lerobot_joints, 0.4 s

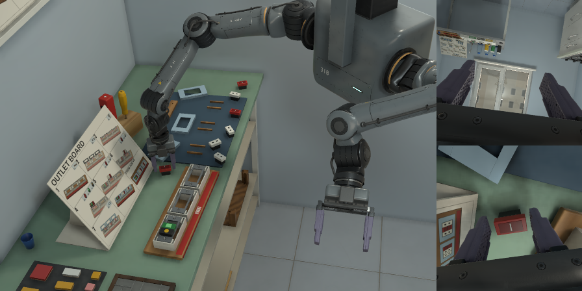R joints 78 54 -116 72 -54 3 46, 483 -468 33, 0 -1 -100, -91 42 0, 57. L joints 143 47 -147 129 -81 -39 -156, 511 431 420, 66 56 -50, -64 77 0, 94. Torso joints 602. Base. Camera 1185 1031 1403, -42 -66 -62, -82 57 -7
{"right_j1.pos": 77.8, "right_j2.pos": 54.0, "right_j3.pos": -115.9, "right_j4.pos": 71.8, "right_j5.pos": -54.0, "right_j6.pos": 3.4, "right_j7.pos": 45.8, "right_grip.pos": 60, "left_j1.pos": 142.8, "left_j2.pos": 46.8, "left_j3.pos": -147.1, "left_j4.pos": 129.0, "left_j5.pos": -80.6, "left_j6.pos": -38.9, "left_j7.pos": -155.8, "left_grip.pos": 100, "t1.pos": 602.2, "forward.pos": 0.0, "left.pos": 0.0, "turn_left.pos": 0.0}

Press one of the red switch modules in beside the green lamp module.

{"right_j1.pos": 77.8, "right_j2.pos": 54.0, "right_j3.pos": -115.9, "right_j4.pos": 71.8, "right_j5.pos": -54.0, "right_j6.pos": 3.4, "right_j7.pos": 45.8, "right_grip.pos": 19, "left_j1.pos": 142.8, "left_j2.pos": 46.8, "left_j3.pos": -147.1, "left_j4.pos": 129.0, "left_j5.pos": -80.6, "left_j6.pos": -38.9, "left_j7.pos": -155.8, "left_grip.pos": 100, "t1.pos": 602.2, "forward.pos": -0.1, "left.pos": 0.0, "turn_left.pos": 0.0}
